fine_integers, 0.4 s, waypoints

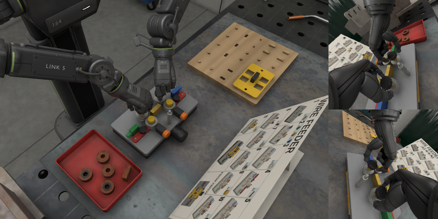R 511 -53 101, -1 -2 -100, 73 68 -2, 23, tips 12 14 105, 12 63 105, 5 37 59, -8 33 52, -18 32 47. L 507 34 102, -1 0 -100, -74 67 1, 23, tips 13 -15 104, 13 -65 105, 6 -36 59, -9 -34 52, -18 -33 47. Base. Camera 905 -339 778, -41 40 -82, 70 71 0
51091,-5282,10086,-12442,-28778,329,2303,1243,1425,10464,1231,6325,10526,546,3652,5910,-771,3271,5193,-1804,3241,4665,50683,3404,10155,12752,-28592,-158,2334,1341,-1488,10433,1270,-6526,10507,573,-3636,5887,-856,-3372,5184,-1767,-3324,4699,0,0,0

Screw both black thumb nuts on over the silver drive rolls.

51438,-5116,10227,-257,-31436,94,1710,1244,1940,10462,1230,5929,10527,547,3652,6173,-792,3392,5568,-1808,3259,5041,50857,3345,10253,22981,-21385,42,1749,1310,-1921,10432,1273,-5973,10569,476,-3679,6148,-846,-3388,5505,-1806,-3321,5022,-20,11,0
